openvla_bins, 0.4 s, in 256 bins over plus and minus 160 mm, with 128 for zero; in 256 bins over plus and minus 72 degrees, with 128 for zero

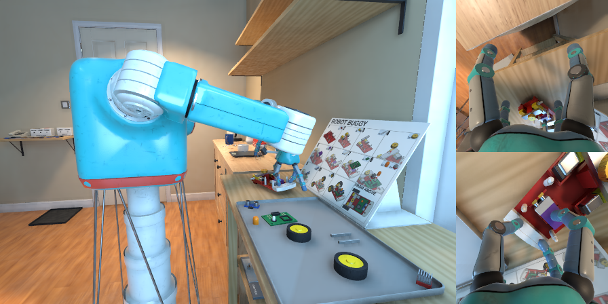R 210 108 869, -4 96 28, 88 -10 47, 39, tips 0 -28 125, 46 0 123, 0 24 122, -93 0 111. L 190 -1 1130, 1 99 17, 85 -10 52, 126, tips 0 73 123, 72 0 123, 0 -73 123, -72 0 123. Base. Camera 1111, -1 -98 -17

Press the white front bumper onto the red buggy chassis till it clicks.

128 129 128 129 128 129 83 128 130 125 128 128 128 128 129 128 128 128 128 128 128 128 128 128 128 255 128 128 128 128 128 128 128 128 128 128 128 128 128 128 128
